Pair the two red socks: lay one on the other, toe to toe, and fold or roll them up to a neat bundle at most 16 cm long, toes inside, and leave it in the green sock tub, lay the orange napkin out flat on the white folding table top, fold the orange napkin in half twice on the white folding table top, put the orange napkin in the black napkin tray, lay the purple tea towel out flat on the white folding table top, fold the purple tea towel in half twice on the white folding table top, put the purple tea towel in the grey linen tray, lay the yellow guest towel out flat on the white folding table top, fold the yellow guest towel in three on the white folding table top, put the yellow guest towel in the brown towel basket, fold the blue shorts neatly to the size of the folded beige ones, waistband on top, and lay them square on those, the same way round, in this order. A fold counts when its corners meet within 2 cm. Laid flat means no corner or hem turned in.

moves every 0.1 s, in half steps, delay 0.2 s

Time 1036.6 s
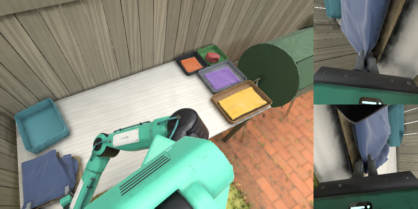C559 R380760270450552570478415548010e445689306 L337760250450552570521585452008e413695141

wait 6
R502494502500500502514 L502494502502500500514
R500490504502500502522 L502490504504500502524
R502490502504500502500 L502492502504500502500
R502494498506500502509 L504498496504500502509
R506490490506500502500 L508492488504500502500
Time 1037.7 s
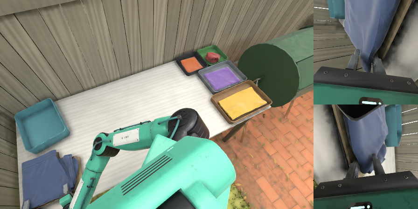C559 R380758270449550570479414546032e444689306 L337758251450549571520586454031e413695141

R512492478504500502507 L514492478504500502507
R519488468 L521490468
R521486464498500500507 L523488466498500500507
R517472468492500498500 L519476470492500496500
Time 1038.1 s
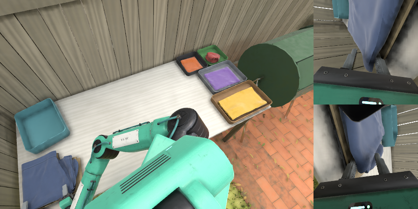C559 R381756268449546573481411542046e444689303 L338756249449546573519589458045e416696139

R514462478486500494504 L512464478484500494505
R510444492476500487500 L506442490476500489500
R506436500472502485500e483470556 L506436500472500485500e450440491
R502454504480502492500 L504456502480500490500
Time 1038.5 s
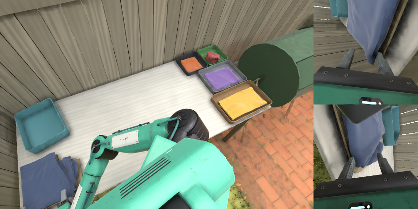C559 R384750261450553569478416549056e444688303 L341751242450553569522584451056e417691132

L504484500
L502496498
hold
hold
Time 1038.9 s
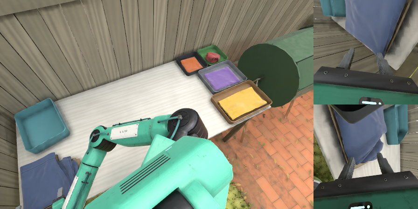C559 R384743261454563562474423558056e441684311 L341743242454563562527577442056e410683130

hold
L504498504
L504498504
hold
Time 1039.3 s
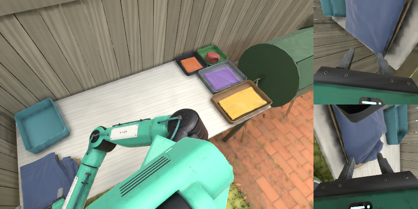C559 R384743261454563563474423558056e441684311 L341743242454563562527577442056e410683130

hold
hold
R504486512488500492509
R505476524478502484519
R505472530474504481500
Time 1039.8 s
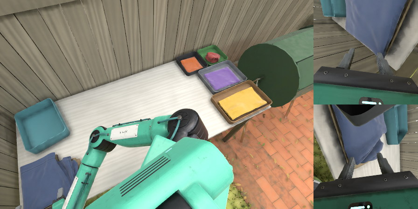C559 R384743261454563563474423558056e441684311 L341743243454563562527577442056e410683130

R507474528474502481510
R507472528474502481500
R505470530474504479505
R499478536474504477500
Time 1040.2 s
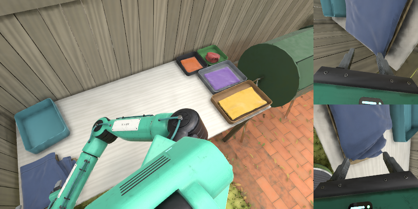C559 R385738266464578551466438571085e443683323 L341743243454563562527577442056e410683130

R495486544475504475505e513488548
R493490550475504475500
R493488550475502475505
R495488548473502475500
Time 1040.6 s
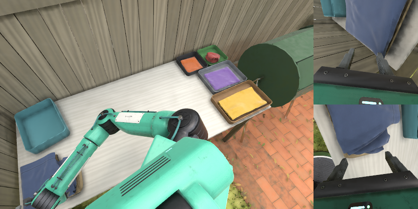C559 R385734274479591535459459581095e446681334 L341743243454563562527577442056e410683130

R493486548473504475506
R493486550475504473500
R493486546477502475500
R495490530484502486500
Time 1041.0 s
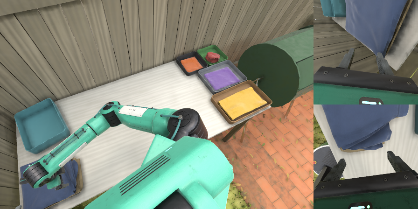C559 R383731284498599516456485588106e449680342 L341743243454563562527577442056e410683130

hold
hold
R504498500
hold
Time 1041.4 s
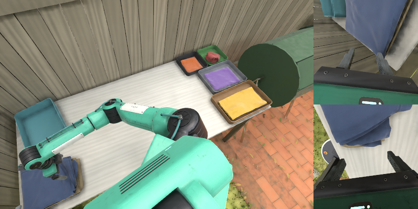C559 R381729291510599504456500590106e450679345 L341743243454563562527577442056e410683130

hold
R526492493504492504500 L526476499494498490511
R550486481506484508500 L550454493490494478522
R563480475508482510500 L564442489489492474500
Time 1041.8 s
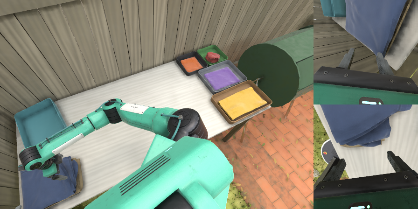C559 R381729291509599505456500590106e450679345 L341743243454563562527577442056e410683130

R563476475508482510500 L568444487489492472510
R559476475506482508500e504488520 L566444489487492472500
R557478475506482508500e495468524 L564446491487492472511
R559478477508482508500e492460522 L564446489489492472500
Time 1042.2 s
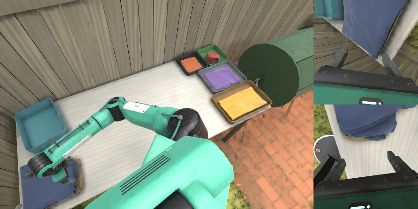C559 R393726286501599511445492583106e454680349 L353733241463575555543566439089e409676126

R556478479508484508500e488456518 L560448489489492474500
R536486485504490504500e488470510 L540466493492496484500
hold
R502498500 L504498500
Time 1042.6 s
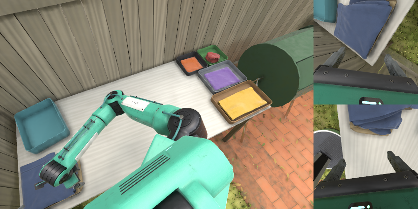C559 R405721281493598516436483575106e452673354 L366722238476585546558551437100e407670124

hold
hold
hold
hold
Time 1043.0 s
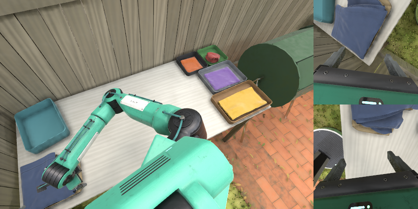C559 R406721280493598516435483574106e451671354 L367721238478586545560549436100e406670124

hold
hold
hold
hold
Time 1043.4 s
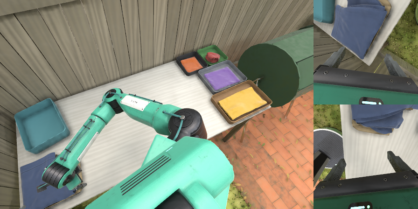C559 R406721280493598516435483574106e452671354 L368721238478586545560549436100e406670124

hold
hold
hold
hold
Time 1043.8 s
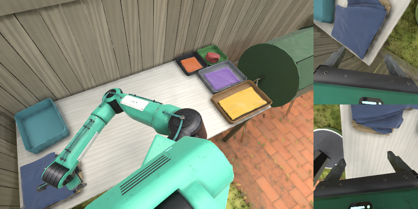C559 R406721280493598516435483574106e451671354 L368721238478586545560549436100e406670124

hold
hold
hold
hold
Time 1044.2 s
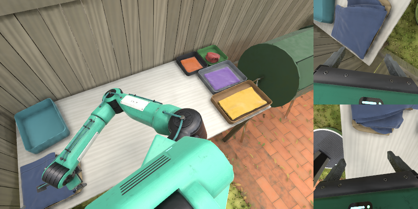C559 R406721280493598516435483574106e452671354 L368721238478586545560549436100e406670124

done
